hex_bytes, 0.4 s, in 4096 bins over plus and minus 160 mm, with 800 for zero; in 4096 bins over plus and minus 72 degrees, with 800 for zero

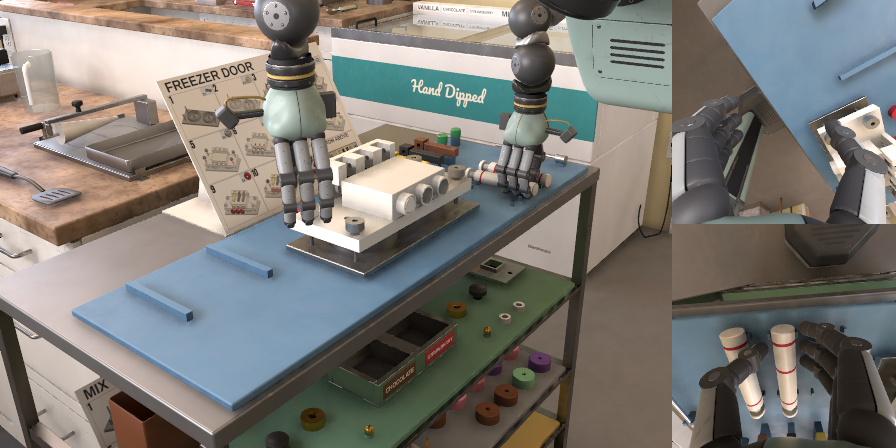R 343 534 1328, 0 100 1, -66 0 -75, 35, tips 0 -28 145, 23 26 147, 0 25 147, -23 26 147. L -63 363 892, 0 100 1, -24 -1 97, 98, tips 0 59 145, 23 -58 147, 0 -57 147, -23 -58 147. Base. Camera 566, -2 42 91, 100 4 0

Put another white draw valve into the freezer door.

800800800800800800D608008488008007B68008007C38008007A880080080080080080080036D800800800800800800800800800800800800800800800
